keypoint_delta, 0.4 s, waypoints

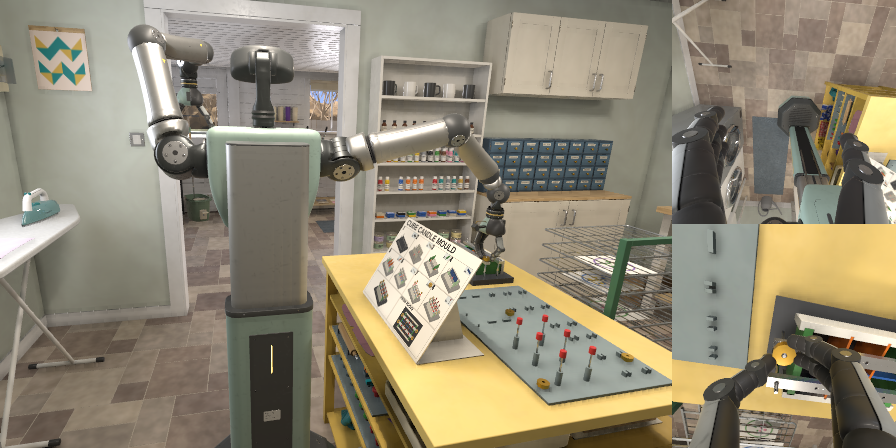R 575 486 1390, -1 100 2, -48 -2 88, 18, tips 0 -18 144, 23 13 145, 0 18 146, -23 78 145. L -540 69 1548, 0 100 0, 97 0 23, 126, tips 0 76 145, 23 -74 147, 0 -74 147, -23 -74 147. Base. Camera 1432, 1 26 96, 100 -3 0

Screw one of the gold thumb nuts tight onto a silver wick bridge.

R499500494477500512532501487t500509497i500497499m500490497r500500500 L500500500501500500501500500 B500500500
